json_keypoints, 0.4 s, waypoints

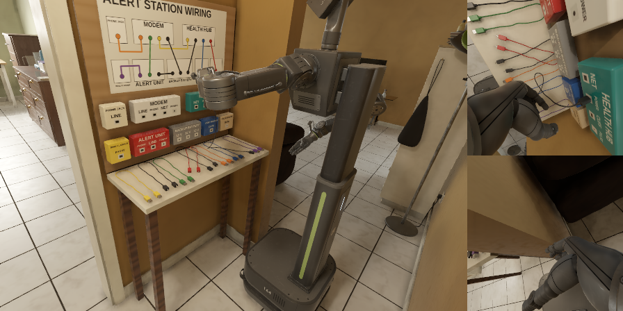R 208 -222 819, -3 94 -33, 70 -21 -68, 81, tips 13 -10 103, 18 89 104, 3 89 105, -11 90 102, -24 88 86. L 455 222 1101, 42 -87 -26, 2 -28 96, 16, tips 13 -19 105, 13 -60 106, 5 -36 62, -8 -34 55, -18 -33 49. Base. Camera -367 1015 1386, 58 -68 -44, -74 -67 7
{"right": {"points": [211.9, -335.9, 857.9, 172.8, -211.9, 852.9, 243.6, -233.1, 784.6], "thumb": [12.6, -10.3, 103.3], "index": [17.7, 89.0, 104.3], "middle": [3.3, 89.5, 105.3], "ring": [-10.5, 89.9, 102.2], "little": [-23.7, 87.9, 85.8]}, "left": {"points": [404.5, 326.8, 1132.1, 455.5, 217.5, 1118.6, 454.8, 227.5, 1083.8], "thumb": [12.7, -19.0, 104.5], "index": [12.9, -59.5, 105.6], "middle": [5.5, -36.1, 61.7], "ring": [-8.4, -33.9, 55.3], "little": [-18.3, -33.2, 49.3]}, "base": [0.0, 0.0, 0.000]}

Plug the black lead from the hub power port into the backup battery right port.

{"right": {"points": [211.9, -336.1, 857.9, 172.8, -212.1, 852.8, 243.6, -233.3, 784.5]}, "left": {"points": [404.4, 293.1, 1095.4, 390.3, 173.7, 1079.2, 405.8, 181.8, 1046.9], "thumb": [12.4, -19.2, 104.6], "index": [12.8, -59.8, 105.5], "middle": [5.5, -36.2, 61.9], "ring": [-8.4, -33.9, 55.4], "little": [-18.1, -33.1, 49.3]}, "base": [0.1, 0.0, 0.000]}
